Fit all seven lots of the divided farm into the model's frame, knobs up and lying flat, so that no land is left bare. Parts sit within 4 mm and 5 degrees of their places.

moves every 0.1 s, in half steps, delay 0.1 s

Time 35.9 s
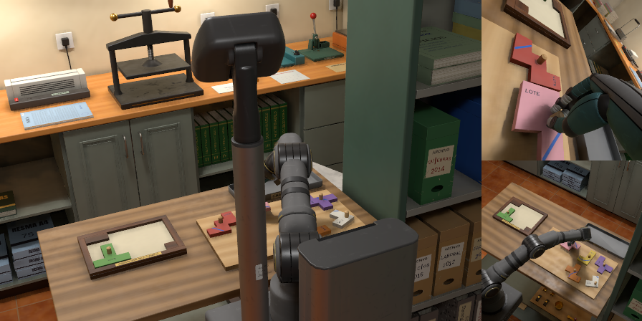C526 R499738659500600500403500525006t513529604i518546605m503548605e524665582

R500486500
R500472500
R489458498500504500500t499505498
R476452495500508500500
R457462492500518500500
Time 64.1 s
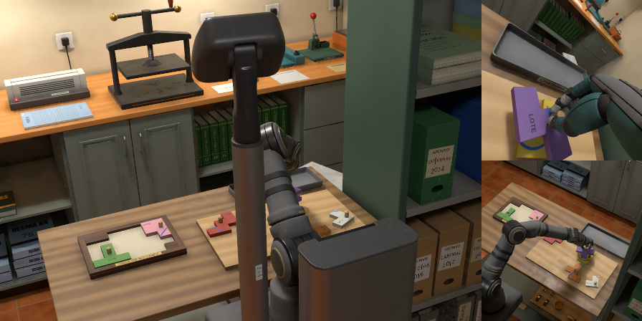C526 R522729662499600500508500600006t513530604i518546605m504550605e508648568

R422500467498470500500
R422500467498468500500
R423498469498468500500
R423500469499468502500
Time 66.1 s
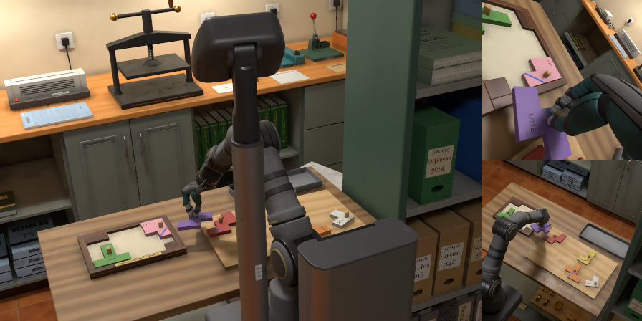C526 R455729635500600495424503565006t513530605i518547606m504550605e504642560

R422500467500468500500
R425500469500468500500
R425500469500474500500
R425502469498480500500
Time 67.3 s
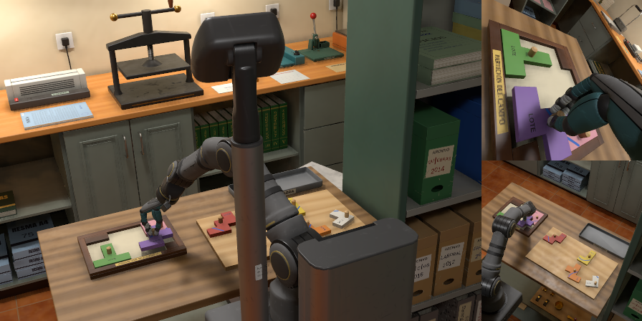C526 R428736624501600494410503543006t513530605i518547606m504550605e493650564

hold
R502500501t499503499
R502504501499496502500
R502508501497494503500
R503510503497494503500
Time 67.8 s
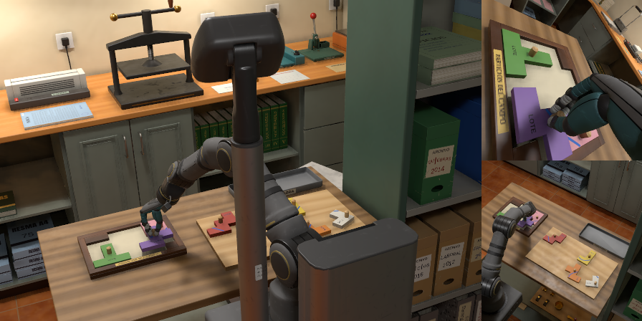C526 R428737624500600494409503542006t512530605i518546605m504550605e494651564

R503508503
R502506501
R502506500
R502508500
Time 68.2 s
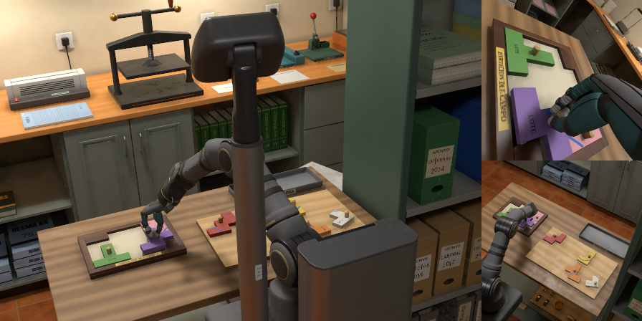C526 R428738624499600492409502541006t512530605i518546605m504550605e494652566

R502510501
R502512501
R502510501
R502508500
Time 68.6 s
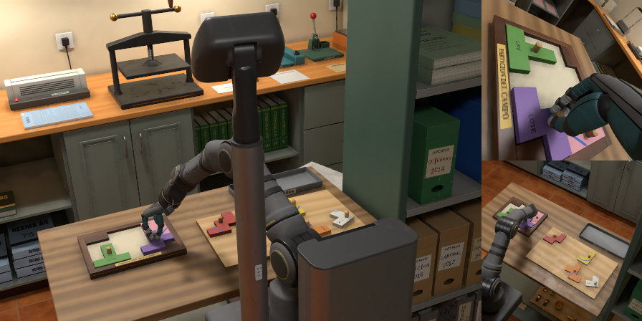C526 R428740624499600492409502541006t512530605i518546605m504550605e494653566

R500506500
hold
R500500500
hold
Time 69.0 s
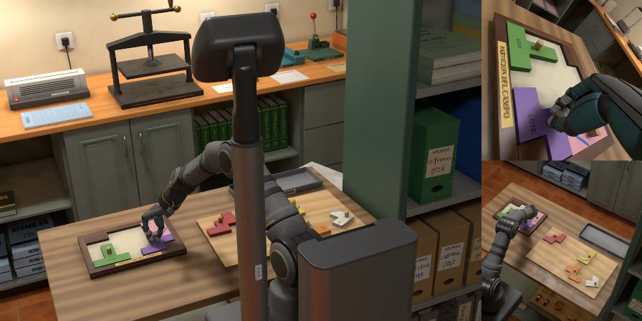C526 R428742624499600492409502541006t512530605i518546605m504550605e494654567

hold
hold
R502500500502500500500
R504500499502502500500
R506502501
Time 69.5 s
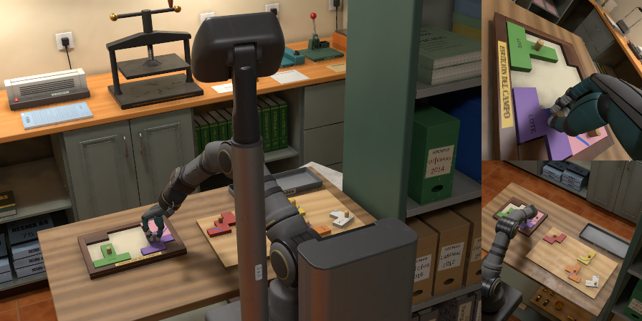C526 R428742624499600493409502541006t512530605i518546605m504550605e494653567

R506502501502504500500
Rt501504499
hold
hold
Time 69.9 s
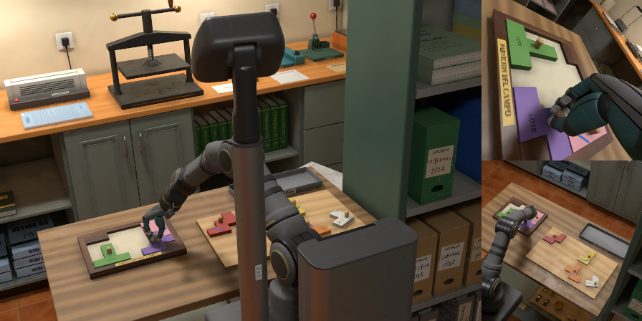C526 R429742624499600494409502542006t513530604i518546605m504550604e494653566

Rt500503499m500499499
Rt500501500i500499500m500499500
Rt500499500i500501500m500501500
Rt500498500i500501500m500501500
Rt500498500i500502500m500502500
Rt500497500i500503500m500503500
Rt500494500i500508500m500506500
Rt500490500i500513500m500510501
Ri500511500m500507501
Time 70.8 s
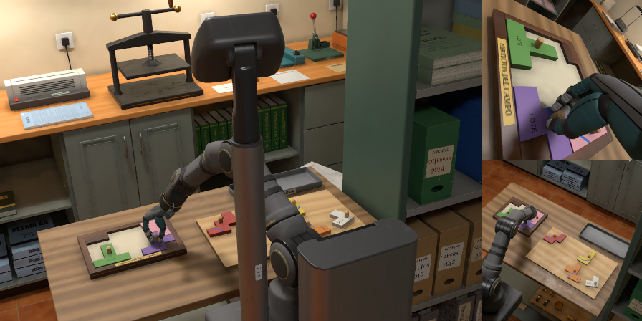C526 R429742624500600494409502542016t513525605i518552606m504556605e494653566

Ri500506500m500503501
hold
Rm500499500
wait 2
R500482500
R502460501500502500500t500499500i500501500m500501500
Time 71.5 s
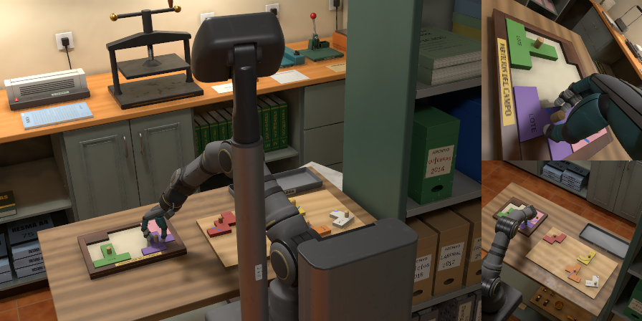C526 R429742624500600494409502542030t512518605i518561606m504561606e494653566

R515436503500510500500
R534426504500520500500
R561440506502530500500
R586464508502536500500t500499500i499501500m500501500
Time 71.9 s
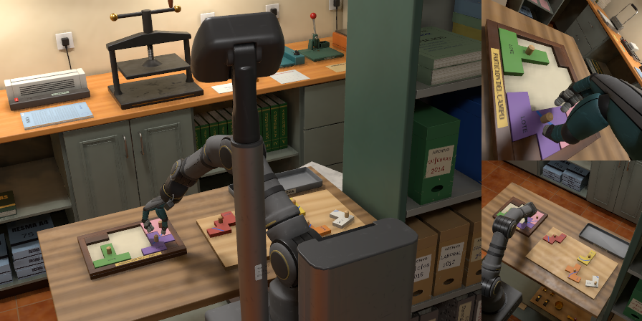C526 R431733624499600494412502547031t512517605i518561606m504561606e496648562

R603484510502540500500
R610494513502542500500
R610498513500542498500
R610498511500542498500t501499500i500501500m500501500e523472468
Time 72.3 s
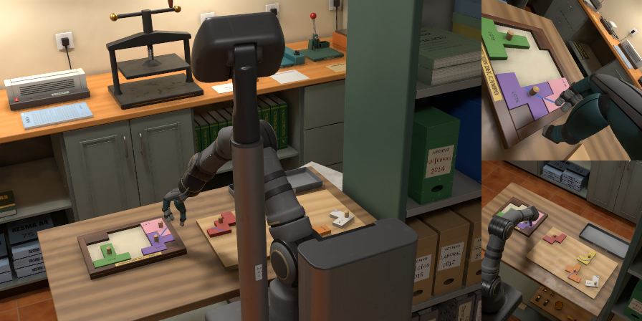C526 R446729626498600496425501566033t512517605i517562606m504562606e502639556

R610498513500542498500
R610498515501542498500t500498500
R612498514501542498500t500499500
R612500514501540498500t500499500i500501500m500501500
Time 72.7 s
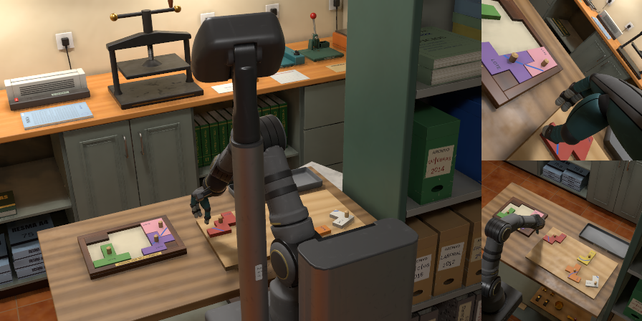C526 R465728628498600497443501582034t513516605i517563606m504563606e507635551

R610500515501542498500
R610500515501542498500t500499500
R608500513501542498500i500501500
R610500513501542498500t500499500m500501500
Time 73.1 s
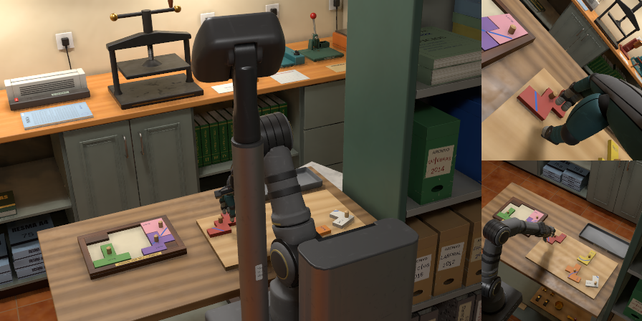C526 R484728630498600498465501594036t513515604i517564606m504564606e510633548

R610500511500540498500t500499500
R610500511500542498500t500499500i500501500
R610498511500542498500t500499500
R608498513501542498500t500499500i500501500m500501500
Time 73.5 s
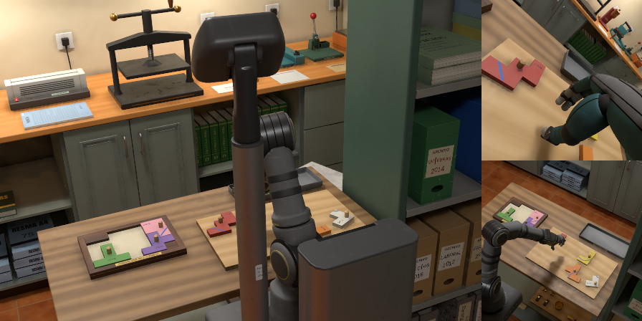C526 R503728632498600499489501599038t513514604i517565606m504565606e512632547

R609498515501542498500t500499500
R610500515501542498500t500498500i500501500
R610502515500542498500t500499500
R606504514500540498500t500499500i500501500m500501500
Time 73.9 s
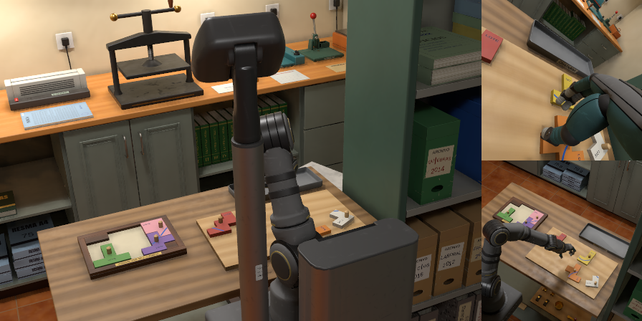C526 R521728634499600500514500599040t512513604i517565606m504566606e511632548

R582516509500528498500
R553526506501516498500
R525524502
R509514502500504498500
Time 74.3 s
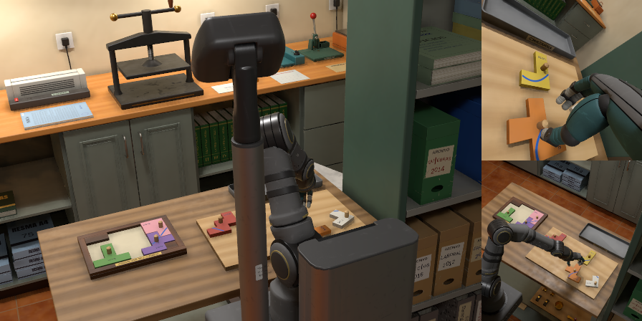C526 R536730636499600500532500595041t512512604i517566606m504566606e511635553

hold
R500500502500500500500
R500500500
hold
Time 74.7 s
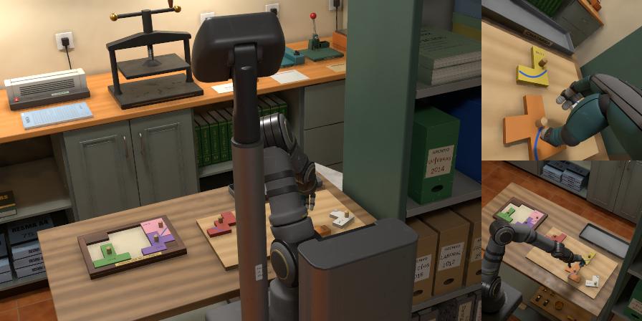C526 R537732636500600500534500594041t512512604i517566606m504566606e511636554

hold
R500506502t500501500i500499500m500499500
R500512502t500503500i500497500m500496500
R502522501t500504499m500498499
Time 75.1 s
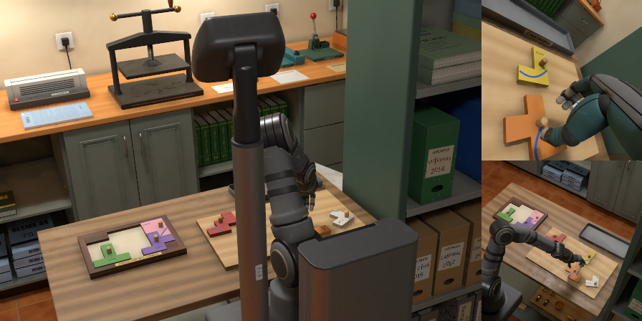C526 R537732636500600500534500594041t512512604i517566606m504566606e511635554

R502530500t501506499i500496499m500497499
R500536500t500504500i500496500m500497500
R500536502t500502500i500497500m500498500
R500530502t500500501
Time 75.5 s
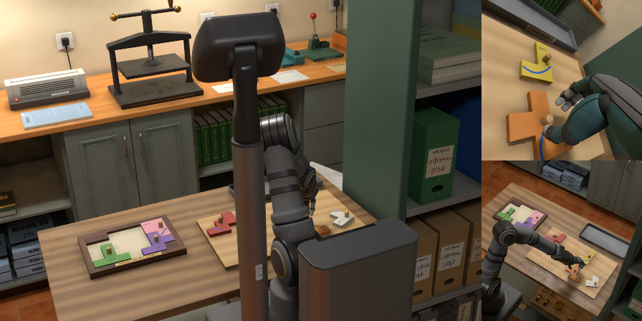C526 R537737636500600500534500594032t513518604i517562605m504563605e513636557

R500522500i500499500m500499500
R500514500t500505499i500496499m500498499
Rt500501500i500499500m500499500
Rt500505499i500496499m500498499
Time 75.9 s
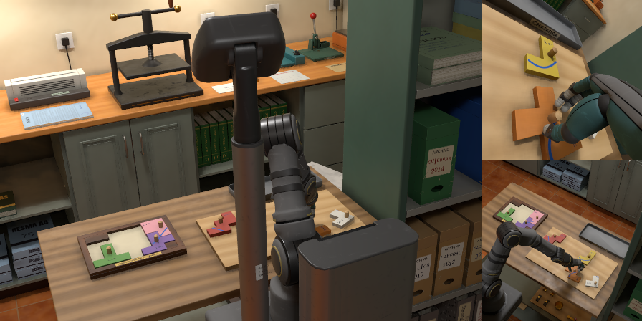C526 R537741636500600500534500594029t513518604i517559605m504561605e516638559

Rt500499500i500501500m500499500
Rt500502500i500499500
Rt500500501m500499501
Rt500503501i500497501m500496501
Rt500504500i500496500
Rt500505500i500495500m500495500
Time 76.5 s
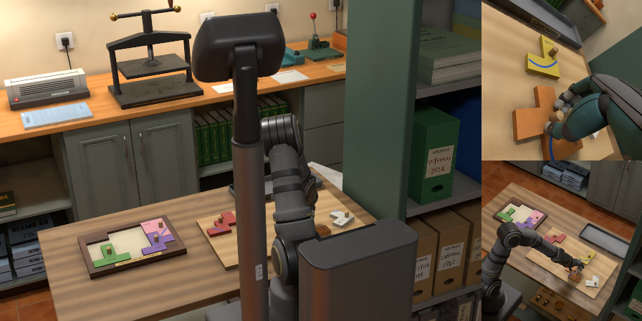C526 R537742636500600500534500594023t513522605i517557605m504558605e516638559

Rt500505500i500494500m500494500
Rt500504500m500494500
Rt500505500i500495500m500494500
Rt500502499i500498499m500499499
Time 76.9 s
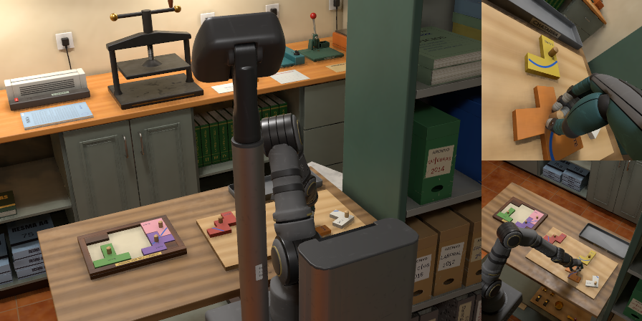C526 R537742636500600500534500594011t513527605i517551606m504552606e516638559

Rt500506498i500495498m500498499
hold
Ri500497499
hold
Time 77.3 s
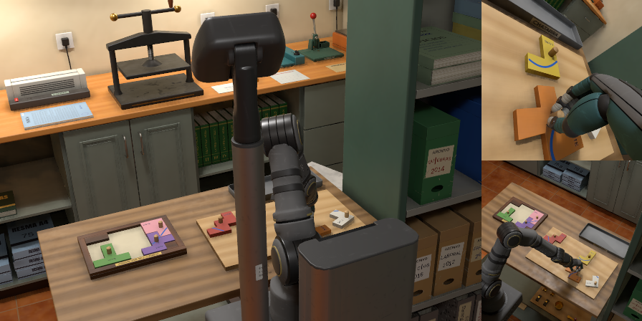C526 R537742636500600500534500594007t513529604i518548605m504550605e516638559

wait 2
R500496500i500497499m500498499
R500494500
R500490500t501505499
R500486500
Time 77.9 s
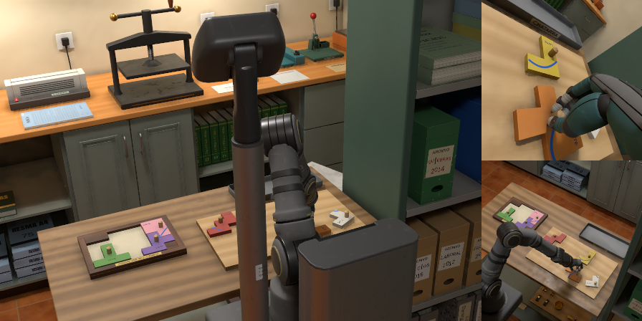C526 R537741636500600500534500594007t513529604i518548605m504549605e516638559

R500484500
R500484500t500506498i500496499
R500488500
R500490502
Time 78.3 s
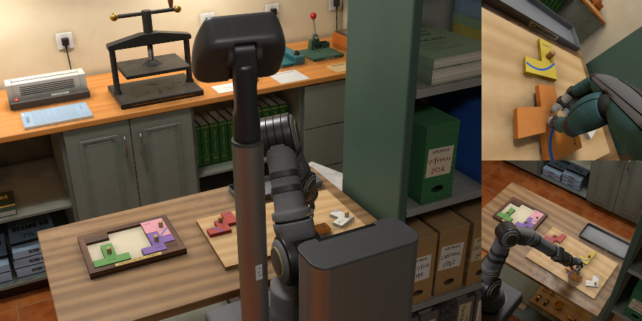C526 R537739636500600500534500594006t513530604i518548605m503549605e515637558

hold
hold
R500498500
hold
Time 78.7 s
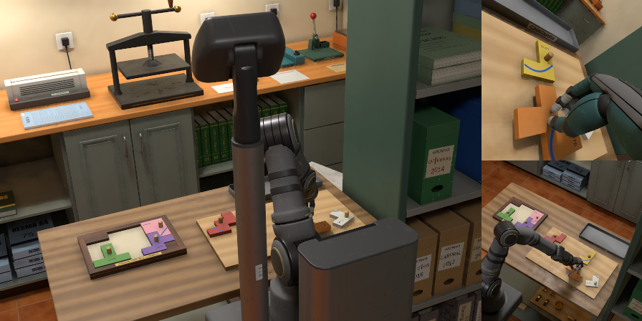C526 R537738636500600500534500594006t513530604i518548605m503550605e514637557

hold
R500486500t501505499i499497499m500497499
R496470501
R484456500
R464454496
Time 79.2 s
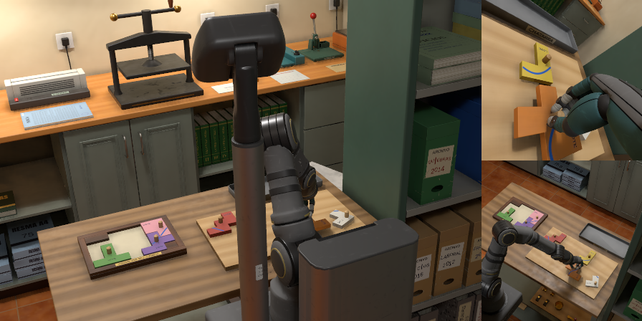C526 R537735636500600500534500594006t513530604i518548605m503549605e513636556

R443466493e436500466
R428482491e433506469
R422494490500492500500e446506472
R419498489500484500500e467500473
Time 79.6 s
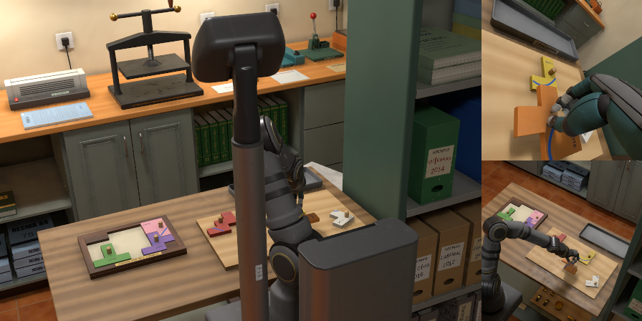C526 R527729635500600500533500594006t513530604i518548605m503549605e503636550

R419498489500476500500e488494476
R417498487500470498500e503488477
R417500487500466498500e510488481
R417500487500466500500
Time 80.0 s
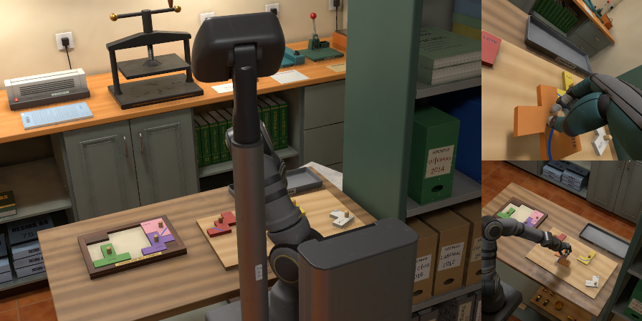C526 R513729633500600500520500598006t513530604i518548605m503549605e500635546

R417500489500466500500
R417500489500466500500
R417500489500464500500
R417500487500464500500
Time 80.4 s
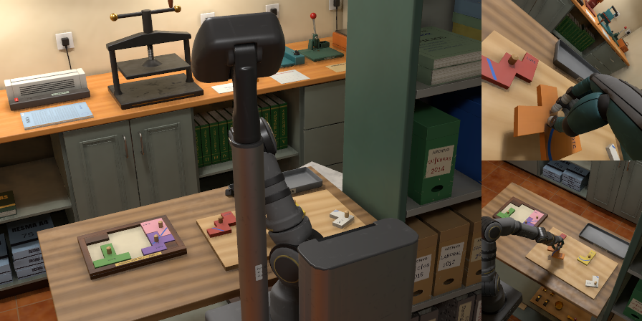C526 R499729631501600501499499600006t513530604i518548605m503549605e501634544

R417500489500464500500
R415498488500466500500
R415498489500466500500
R415498488500466500500
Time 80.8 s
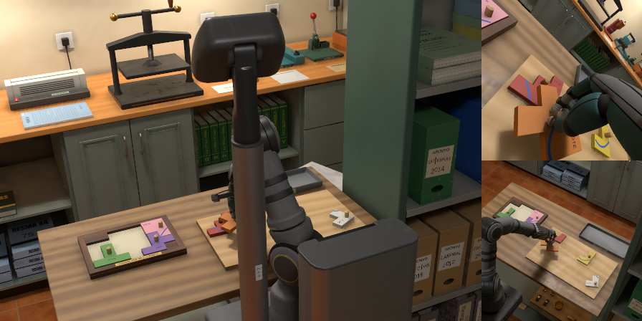C526 R484730629502600501478499598006t513530604i518548605m503549605e503633544

R417498489500464500500
R417498489500464500500
R419498489500464500500
R417498489500466500500
